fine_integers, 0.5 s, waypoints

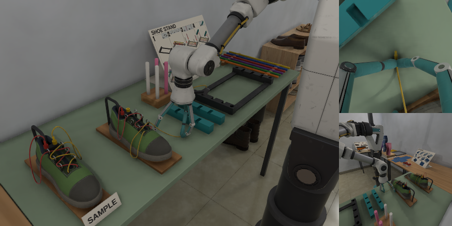R 435 -177 812, -1 1 -100, -31 95 1, 64, tips 0 -3 199, 4 4 199, -93 53 196. Camera -10 487 1419, 51 -67 -54, -80 -61 1
43498,-17677,81218,4858,-30940,-133,6436,0,-276,19870,445,436,19872,-9257,5316,19556

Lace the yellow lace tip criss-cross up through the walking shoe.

43453,-17726,81501,4858,-30939,-136,6346,0,241,19710,-258,-560,19470,-9196,5343,19543
